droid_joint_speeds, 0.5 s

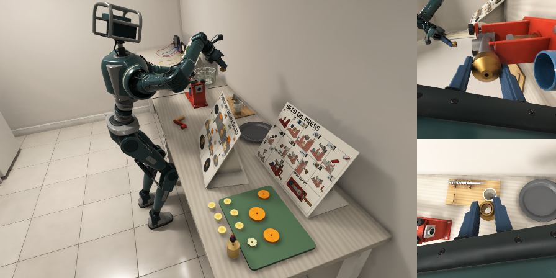R joints 141 72 -112 115 -91 75 39, 483 -324 351, 67 5 -74, 8 -100 0, 22. L joints 54 41 -62 64 156 -83 153, 498 137 130, -21 -98 0, 31 -6 -95, 44. Torso joints 397. Base. Camera -249 -1486 785, 39 74 -55, 87 -50 -5

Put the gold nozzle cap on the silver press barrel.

[0.00, 0.00, 0.00, 0.00, 0.00, 0.00, 0.00, 0.87, -0.05, -0.02, 0.09, 0.03, -0.07, 0.01, 0.04, 0.66, -0.001, 0.000, 0.000, 0.000]
